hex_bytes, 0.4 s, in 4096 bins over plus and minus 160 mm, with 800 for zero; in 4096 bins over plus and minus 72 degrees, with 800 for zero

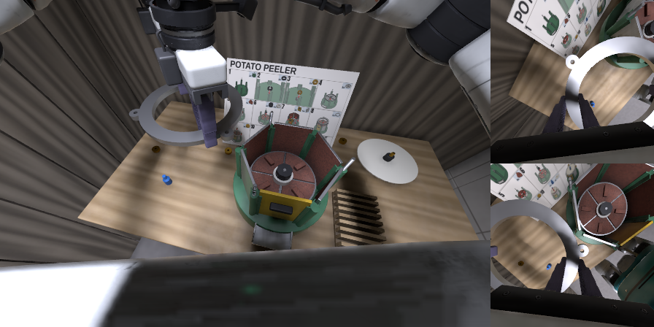R -79 251 241, -6 100 -3, 46 0 -89, 29. L -175 254 431, -6 100 -3, 46 0 -89, 29. Base. Head -3 56. Camera 522, 0 83 56, 100 0 0

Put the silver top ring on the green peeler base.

85984B7FC7FF7FF7DDFFF82B8548068007FE7E4FFB800800800800800
